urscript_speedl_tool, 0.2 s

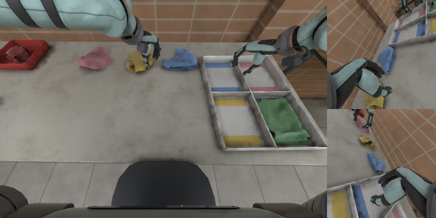R 275 284 310, 0 100 0, -50 -1 86, 35, tips 12 16 105, 18 63 106, 4 63 105. L -45 283 352, -1 100 0, -57 0 -82, 35, tips 12 -16 104, 18 -63 105, 3 -63 105. Base. Head 0 49. Camera 446, 0 89 46, 100 0 0

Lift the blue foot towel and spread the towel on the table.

speedl(in_tool([0.004, 0.005, 0.000, 0.00, 0.00, 0.00]), a=5) # right
rq_move(144) # right
set_thumb([0.000, 0.000, 0.000]) # right
set_index([0.000, 0.000, 0.000]) # right
set_middle([0.000, 0.000, 0.000]) # right
speedl(in_tool([-0.018, -0.035, 0.019, 0.03, 0.00, -0.06]), a=5) # left
rq_move(144) # left
set_thumb([-0.001, 0.008, 0.000]) # left
set_index([0.000, -0.007, 0.000]) # left
set_middle([0.000, 0.000, 0.000]) # left
set_base([0.000, 0.000, 0.00])
set_head([0.00, 0.00])
